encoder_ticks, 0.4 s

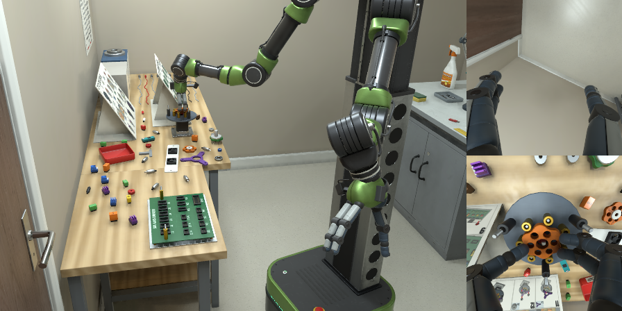R joints 46 23 72 -32 -75 -121, 437 -662 919, 1 3 -100, 21 98 3, 40, tips 0 -30 129, 12 29 131, -12 25 130. L joints 41 37 76 -30 -114 -46, 532 686 1078, 33 34 -88, -94 6 -33, 126, tips 0 75 145, 12 -74 147, -12 -74 147. Torso joints 737. Base. Camera 1101 1258 1654, -40 -81 -43, -90 44 1
2572,2312,2872,1685,1200,676,40,0,-30,129,12,29,131,-12,25,130,2515,2465,2917,1707,753,1524,126,0,75,145,12,-74,147,-12,-74,147,737,0,0,2048

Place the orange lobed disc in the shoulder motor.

2572,2313,2872,1685,1201,676,38,0,-30,129,12,28,131,-12,25,129,2515,2465,2916,1707,754,1524,126,0,75,145,12,-74,147,-12,-74,147,737,0,0,2048
